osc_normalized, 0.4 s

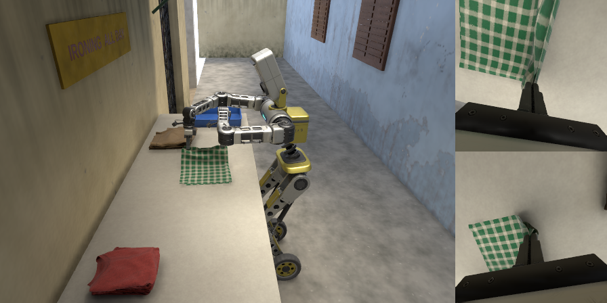R 557 -43 118, 9 9 -99, 0 -100 -9, 2. L 354 -41 119, 5 6 -100, 0 -100 -6, 2. Base. Camera 467 1630 923, -8 -89 -45, -100 9 -1

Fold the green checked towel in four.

[0.000, 0.272, 0.109, 0.074, -0.075, -0.002, 1.00, 0.000, 0.268, 0.106, 0.013, -0.010, 0.001, 1.00, 0.000, 0.000, 0.000]
